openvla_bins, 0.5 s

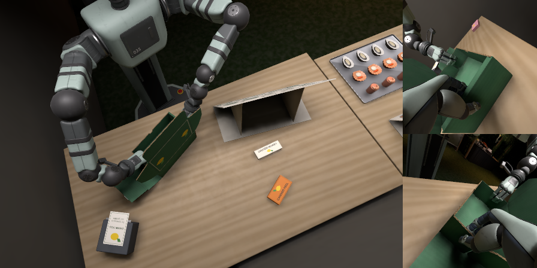R -262 111 937, -9 25 96, 67 -70 24, 0, tips 13 33 104, 17 42 104, 1 42 105, -11 42 102. L -79 -40 984, 6 41 91, 73 -64 24, 4, tips 13 -33 104, 18 -50 105, 3 -48 104, -10 -47 102. Base. Camera 1732, -6 -36 -93

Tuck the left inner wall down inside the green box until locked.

127 121 112 129 128 128 0 126 105 140 128 140 134 126 136 132 127 134 130 128 128 128 128 128 128 0 128 128 128 128 128 128 128 128 128 128 128 128 128 128 128
